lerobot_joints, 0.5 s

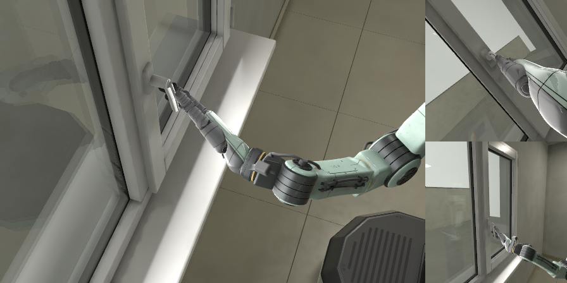R joints -52 38 88 -72 -64 125, 698 457 1424, 87 48 -13, 50 -84 22, 34, tips 69 124 89, 33 173 115, 5 181 124, -24 172 118. Torso joints 815. Camera 396 1015 2374, 19 -52 -83, -94 -34 0
{"j1.pos": -51.7, "j2.pos": 38.1, "j3.pos": 88.4, "j4.pos": -71.7, "j5.pos": -64.3, "j6.pos": 124.6, "grip.pos": 30, "thumb_x.pos": 68.7, "thumb_y.pos": 123.8, "thumb_z.pos": 89.1, "index_x.pos": 33.3, "index_y.pos": 172.9, "index_z.pos": 114.5, "middle_x.pos": 5.1, "middle_y.pos": 181.3, "middle_z.pos": 124.5, "ring_x.pos": -23.9, "ring_y.pos": 171.9, "ring_z.pos": 117.9, "t1.pos": 814.8}

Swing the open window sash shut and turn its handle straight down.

{"j1.pos": -54.0, "j2.pos": 43.5, "j3.pos": 81.3, "j4.pos": -73.3, "j5.pos": -67.7, "j6.pos": 141.4, "grip.pos": 17, "thumb_x.pos": 69.2, "thumb_y.pos": 124.3, "thumb_z.pos": 89.7, "index_x.pos": 34.3, "index_y.pos": 164.9, "index_z.pos": 123.5, "middle_x.pos": 6.5, "middle_y.pos": 181.3, "middle_z.pos": 124.5, "ring_x.pos": -22.0, "ring_y.pos": 163.7, "ring_z.pos": 127.5, "t1.pos": 814.9}
